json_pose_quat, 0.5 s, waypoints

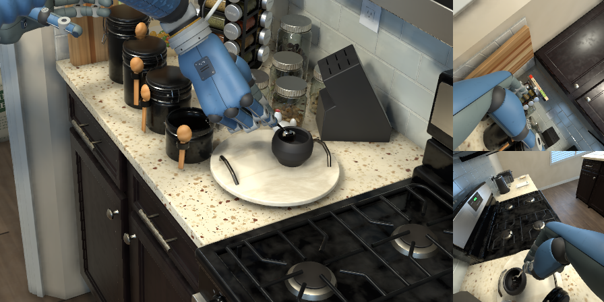R 912 -160 1088, 69 -1 -72, -32 -90 -30, 0, tips 27 63 198, 30 85 200, 11 72 101, -19 69 90. L 702 307 1175, 74 -68 -2, -68 -73 -9, 154, tips 26 17 196, 37 -167 199, 7 -168 200, -22 -169 194. Camera 128 -1282 1891, 44 71 -55, 87 -50 5
{"right": {"position": [0.912, -0.160, 1.088], "rotation": [0.078, -0.904, 0.211, -0.363], "gripper": 0.000, "thumb": [0.027, 0.063, 0.198], "index": [0.030, 0.085, 0.200], "middle": [0.011, 0.072, 0.101], "ring": [-0.019, 0.069, 0.090]}, "left": {"position": [0.702, 0.307, 1.175], "rotation": [0.226, 0.652, -0.288, 0.664], "gripper": 0.154, "thumb": [0.026, 0.017, 0.196], "index": [0.037, -0.167, 0.199], "middle": [0.007, -0.168, 0.200], "ring": [-0.022, -0.169, 0.194]}}

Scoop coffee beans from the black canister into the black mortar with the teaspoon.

{"right": {"position": [0.876, -0.160, 1.109], "rotation": [0.140, -0.859, 0.320, -0.374], "thumb": [0.032, 0.082, 0.191], "index": [0.033, 0.066, 0.193]}, "left": {"rotation": [0.226, 0.651, -0.289, 0.664]}}
